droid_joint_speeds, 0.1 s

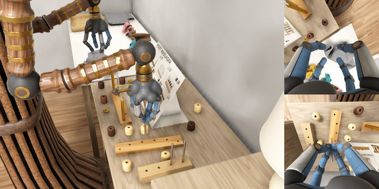R joints 14 -17 -9 124 -4 -106 -51, 397 -259 181, 0 -1 -100, 71 70 -1, 2, tips 0 -10 179, 11 0 179, 0 12 179, -10 0 179. L joints -10 -27 32 131 14 -108 -3, 307 406 214, 0 0 -100, -98 -21 0, 59, tips 0 39 179, 39 0 179, 0 -39 179, -39 0 179. Torso joints 627. Base. Camera 176 -1028 836, 22 80 -56, 96 -27 -2

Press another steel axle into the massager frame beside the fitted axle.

[-0.23, -0.03, -0.47, -0.01, -0.16, 0.01, 0.64, 1.00, 0.000, 0.000, 0.000, 0.000, 0.000, 0.000, 0.000, 0.000, 0.000, 0.000, 0.000, 0.000, 0.00, 0.00, 0.00, 0.00, 0.00, 0.00, 0.00, 0.70, 0.000, 0.000, 0.000, 0.000, 0.000, 0.000, 0.000, 0.000, 0.000, 0.000, 0.000, 0.000, 0.000, 0.000, 0.000, 0.00]
